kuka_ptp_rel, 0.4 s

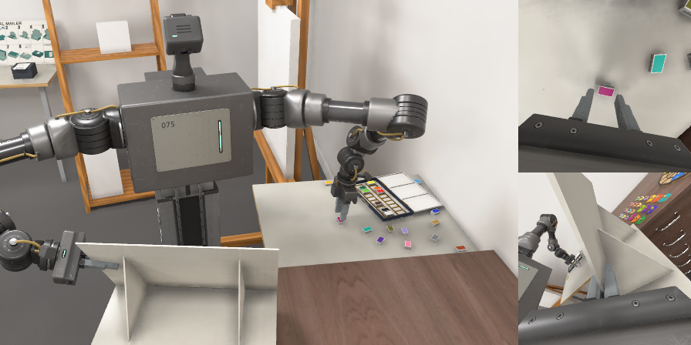R joints 83 82 -103 125 -11 31 -84, 418 -246 1065, 18 95 -27, 81 -30 -50, 3. L joints 102 49 129 137 48 -22 1, 115 494 838, -1 -7 -100, 99 -10 0, 38. Torso joints 756. Base. Camera 1306 -180 1798, -82 26 -51, 30 95 0

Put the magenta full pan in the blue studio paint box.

R: PTP_REL {A1 0.07, A2 -0.04, A3 0.05, A4 0.21, A5 -0.07, A6 -0.27, A7 0.09}
R: GRIP(0.2)
L: PTP_REL {A1 -2.16, A2 0.53, A3 2.85, A4 -1.94, A5 -0.87, A6 -0.51, A7 1.50}
